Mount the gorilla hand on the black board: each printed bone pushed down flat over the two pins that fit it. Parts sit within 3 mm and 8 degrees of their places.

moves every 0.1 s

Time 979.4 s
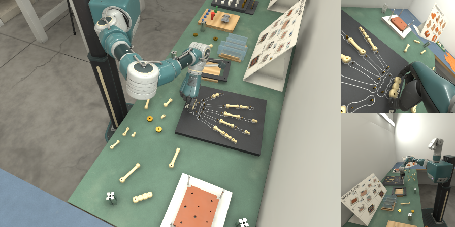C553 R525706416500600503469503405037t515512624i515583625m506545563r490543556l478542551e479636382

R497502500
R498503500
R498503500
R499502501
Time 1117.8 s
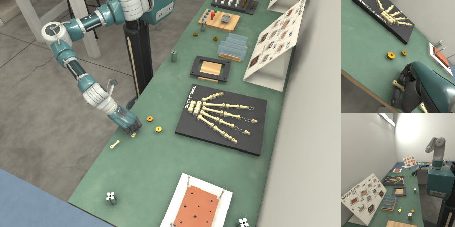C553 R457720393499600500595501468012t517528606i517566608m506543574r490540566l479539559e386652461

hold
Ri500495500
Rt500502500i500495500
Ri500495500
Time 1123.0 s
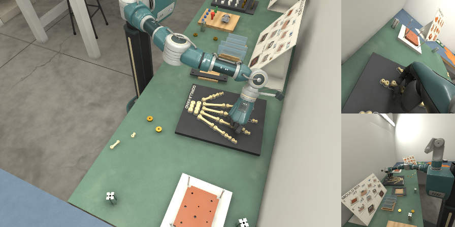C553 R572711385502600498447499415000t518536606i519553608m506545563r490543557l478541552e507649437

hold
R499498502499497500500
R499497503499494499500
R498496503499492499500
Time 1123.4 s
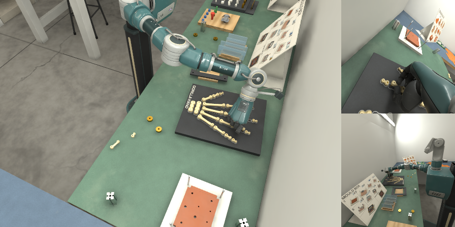C553 R572711385503600497450499413000t518536606i519553608m506545563r490543557l478541552e505649435

R499497502499492498500
R499498502
hold
R500499502
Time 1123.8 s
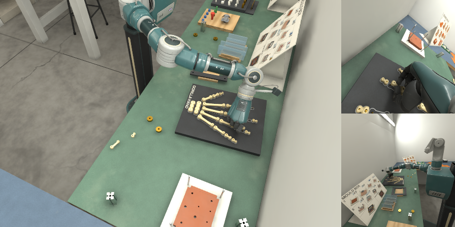C553 R572710385505600496457499410000t518536606i519553608m506545563r490543557l478541552e501648433

hold
hold
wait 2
R498499502
hold
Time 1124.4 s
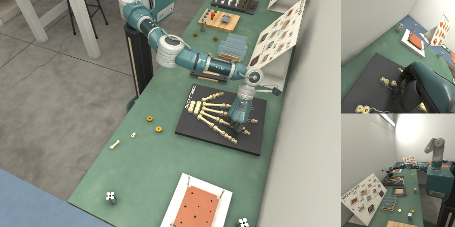C553 R572710385505600496456499410000t518536606i519553608m506545563r490543557l478541552e501648433

R498499502
R499499502500499500500t500506497i502493495r500500499l500501499
hold
hold
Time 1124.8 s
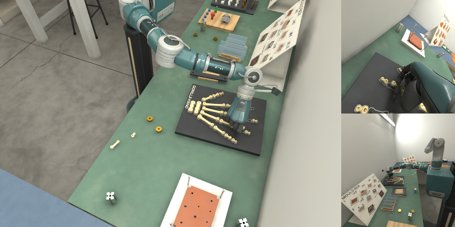C553 R572710385505600497457499410000t518536607i521553608m506545563r490543556l478542551e500648433

R501500502
R502501503500501500500
R502502503
R501502502
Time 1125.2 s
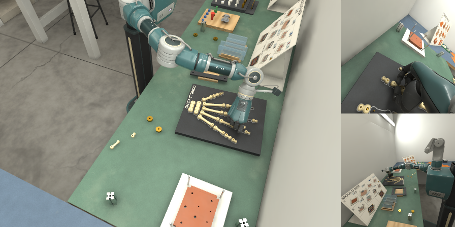C553 R573711386504600497456499410000t518536607i521553608m506545563r490543556l478542551e501649433

R499502500
hold
R498501500
R498502501
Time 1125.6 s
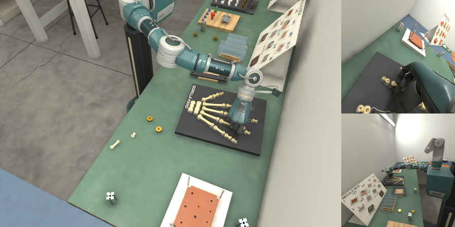C553 R572712385505600497456499410000t518536607i521553608m506545563r490543556l478542551e501649433

R499502501
Rt501505498i499494496
R500501501t501504499i499495497
Rt501505498
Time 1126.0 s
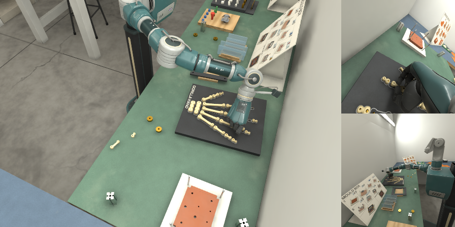C553 R572712385505600497456499410000t517536606i519553608m506545563r490543556l478542551e502649433

Rt501506498i501494497
Rt501506497i501493496
hold
R499499502499500499500
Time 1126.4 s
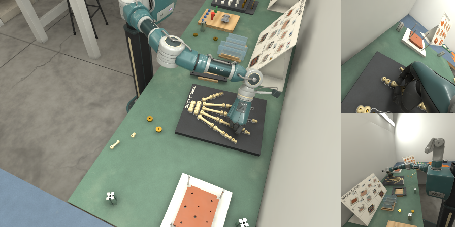C553 R572712385505600497456499410000t518536606i519553608m506545563r490543556l478542551e502649433

R499497503498502497500
R499496503497503496500
R499496502498503498500
R500498502499503499500
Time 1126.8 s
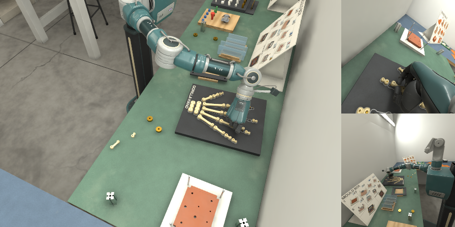C553 R572711385508599494453498412000t518536606i519553608m506545563r490543556l478542551e500649432

R501500502500503500500
R501502503500503500500
hold
R500501502
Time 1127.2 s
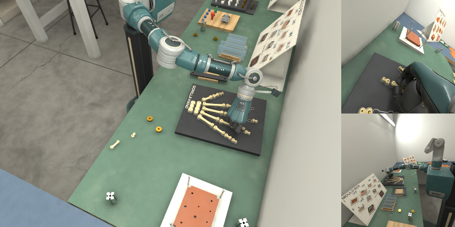C553 R573712386508599493450498413000t518536606i519553608m506545563r490543556l478542551e501650433

R500501501
R500502501
hold
hold
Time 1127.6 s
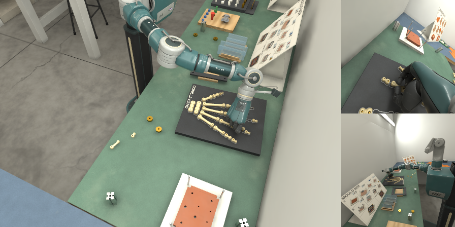C553 R573712385508599493450498413000t518536606i519553608m506545563r490543556l478542551e502650434

R500499501499499498500
R499496501498499496500
hold
R498497501499499498500
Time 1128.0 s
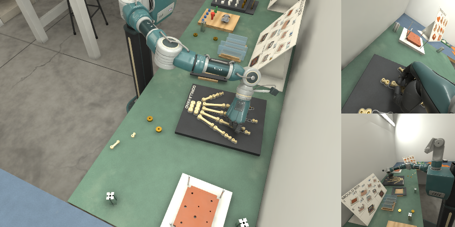C553 R572711385512599492451499413000t518536606i519553608m506545563r490543556l478542551e499649432

hold
R498500501500498500500
R499501501
hold
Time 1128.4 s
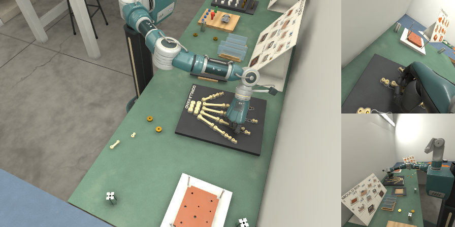C553 R572712385512599492453499412000t518536606i519553608m506545563r490543556l478542551e498649431

R500501501
R500501501
hold
hold
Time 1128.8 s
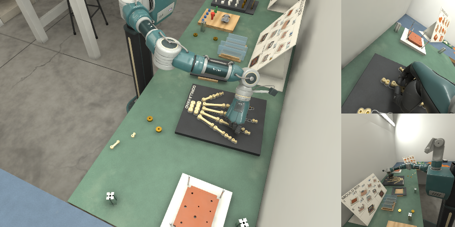C553 R572712385512599492453499412000t518536606i519553608m506545563r490543556l478542551e498650431

hold
R499498502498499498500
R498497502497499496500
R498497502498499497500e494497497
R500498501500499500500
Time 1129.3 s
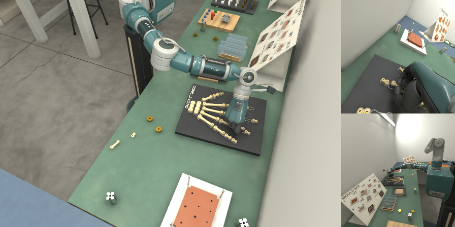C553 R572712385516598490454498411000t518536606i519553608m506545563r490543556l478542551e496649430

R501499502502498503500
R501500502503497505500
R500500502503498505500
R501500502503499506500
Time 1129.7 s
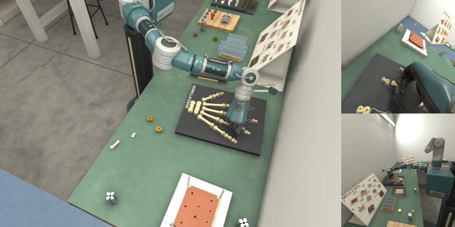C553 R572712385510599494457499410000t518536606i519553608m506545563r490543556l478542551e498649431

R501500502502500506500
R501500501502500506500
R500500501
hold
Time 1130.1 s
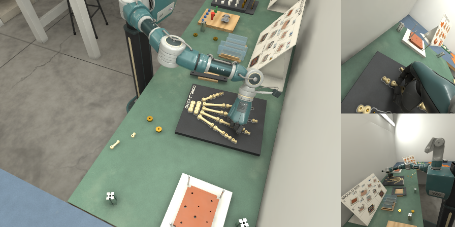C553 R572712385503600497457498410000t518536606i519553608m506545563r490543556l478542551e502649434

hold
R499498502499500498500
R499496502499501497500
R499496501
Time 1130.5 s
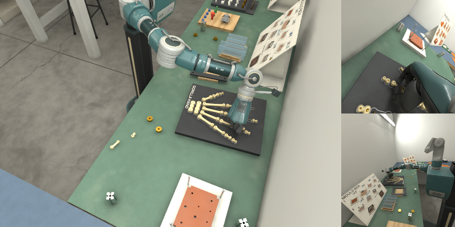C553 R572712385505600496457499410000t518536606i519553608m506545563r490543556l478542551e501649433

hold
R499499501499500500500
R498500501
hold
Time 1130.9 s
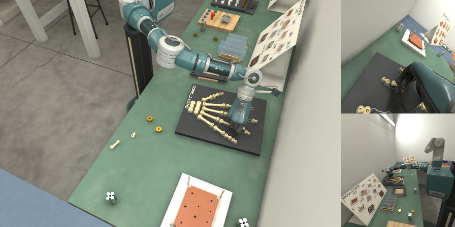C553 R572712385506600495456498410000t518536606i519553608m506545563r490543556l478542551e501649433

R497501501
R499502502
R500502502
hold
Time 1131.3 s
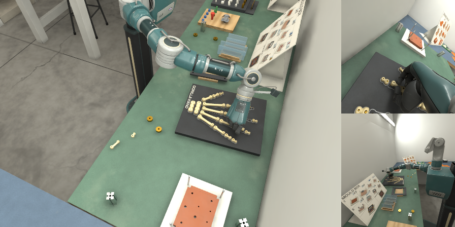C553 R572712385506600495456498410000t518536606i519553608m506545563r490543556l478542551e500649433

hold
R500499502
R500497502
R500495502
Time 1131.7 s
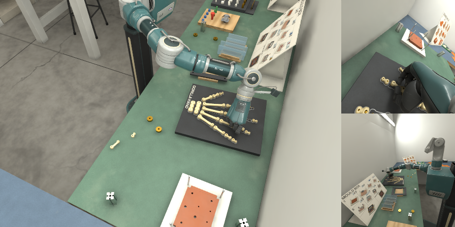C553 R572712385506600495456498410000t518536606i519553608m506545563r490543556l478542551e500649433

R500494502500500499500
R499493502499500498500
R499494501498501496500
R499496501
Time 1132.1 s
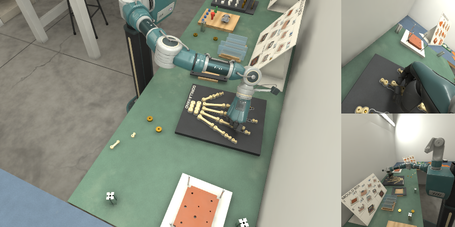C553 R572710385508599494456498410000t518536606i519553608m506545563r490543556l478542551e499648432

hold
R500499502
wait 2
R500502503500500501500
R501505504501500502500
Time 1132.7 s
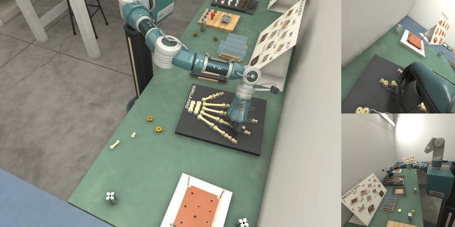C553 R572710385509599494455498411000t518536606i519553608m506545563r490543556l478542551e499648432

R501505504
R500503502
R499502501
R498502500
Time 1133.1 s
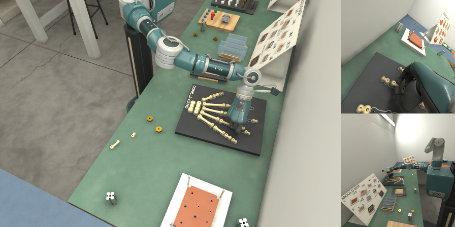C553 R572712386508600495455499411000t518536606i519553608m506545563r490543556l478542551e500649432

R498501500
R499502500
R499502501
hold
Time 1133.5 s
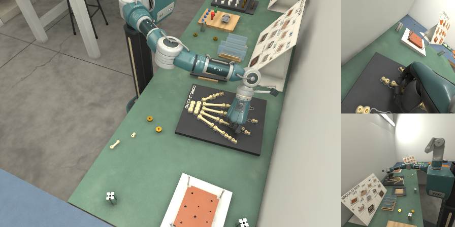C553 R572712385508600495455499411000t518536606i519553608m506545563r490543556l478542551e500650432

R500502501
hold
hold
R499500501499500498500
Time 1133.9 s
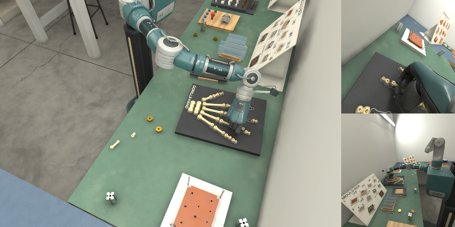C553 R572712385508600495455499411000t518536606i519553608m506545563r490543556l478542551e500650432

R499498501498500497500e496497497
R499498501498500497500
hold
R501500502
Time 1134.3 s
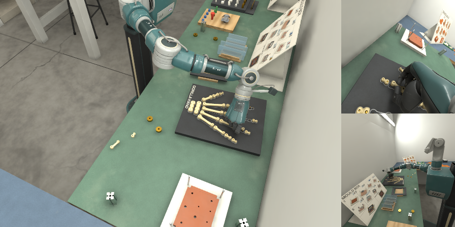C553 R572712385511599493455498411000t518536606i519553608m506545563r490543556l478542551e498649431

R501501502
R501502502
hold
R499501502
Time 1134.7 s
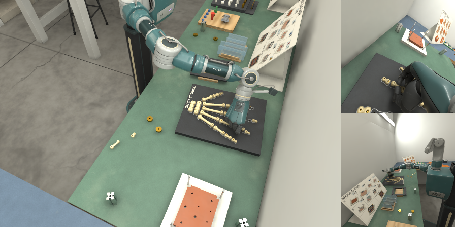C553 R572713385511599493455498411000t518536606i519553608m506545563r490543556l478542551e498649432

hold
R499501502
hold
hold
